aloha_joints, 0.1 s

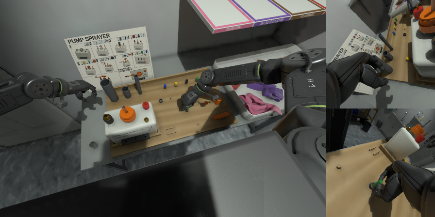R joints 75 54 -119 88 132 -41 -98, 419 -234 53, 0 -1 -100, -18 98 -1, 1, tips 15 27 90, 16 45 92, 5 37 57, -8 34 51, -17 33 47. L joints 87 61 -108 104 88 -33 -8, 514 210 191, 0 0 -100, -65 76 0, 21, tips 12 -23 105, 20 -56 105, 5 -56 105, -8 -34 55, -18 -33 50. Torso joints 851. Base. Head -15 61. Camera 117 -17 683, 46 -13 -88, -26 -97 0
[1.516, 1.057, -1.891, 1.816, 1.540, -0.577, -0.143, 0.26, 0.012, -0.023, 0.105, 0.020, -0.056, 0.105, 0.005, -0.056, 0.105, -0.008, -0.034, 0.055, -0.018, -0.033, 0.050, 1.311, 0.944, -2.076, 1.537, 2.298, -0.722, -1.713, 0.02, 0.015, 0.027, 0.090, 0.016, 0.045, 0.092, 0.005, 0.037, 0.057, -0.008, 0.034, 0.051, -0.017, 0.033, 0.047, 0.851, 0.000, 0.000, 0.000, -0.264, 1.068]

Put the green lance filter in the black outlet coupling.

[1.516, 1.057, -1.891, 1.815, 1.540, -0.578, -0.144, 0.26, 0.013, -0.023, 0.105, 0.020, -0.056, 0.105, 0.005, -0.056, 0.105, -0.008, -0.034, 0.056, -0.018, -0.033, 0.050, 1.324, 0.951, -2.075, 1.549, 2.292, -0.730, -1.700, 0.01, 0.015, 0.032, 0.089, 0.016, 0.041, 0.090, 0.005, 0.037, 0.056, -0.008, 0.034, 0.050, -0.017, 0.033, 0.047, 0.851, 0.000, 0.000, 0.000, -0.264, 1.067]
